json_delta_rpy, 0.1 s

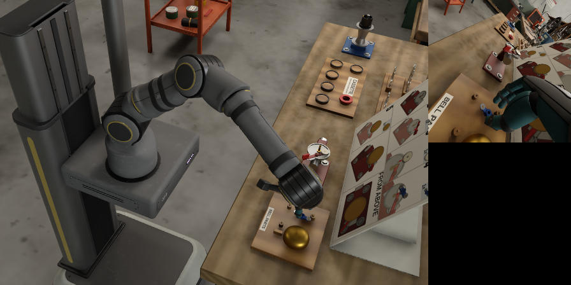R 529 -33 44, 0 0 -100, 24 97 -1, 24, tips 13 21 105, 18 57 106, 4 58 105. Base. Camera 561 -701 855, -26 67 -70, 92 40 4

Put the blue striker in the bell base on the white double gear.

{"arm": {"position": {"x": 0.0, "y": 0.4, "z": -3.8}}}
